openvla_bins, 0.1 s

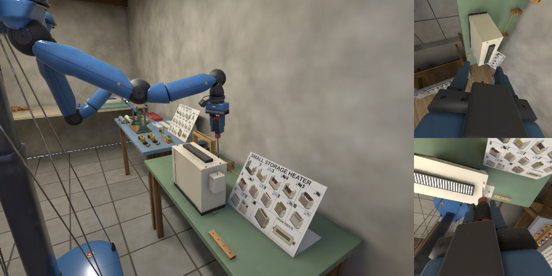R 47 -39 984, 2 94 33, 83 17 -54, 33. L -393 -180 1281, 64 77 -4, 75 -62 24, 58. Base. Camera 708, 0 -95 -32

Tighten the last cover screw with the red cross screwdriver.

126 127 126 128 104 120 1 128 128 128 128 128 128 158 128 128 128
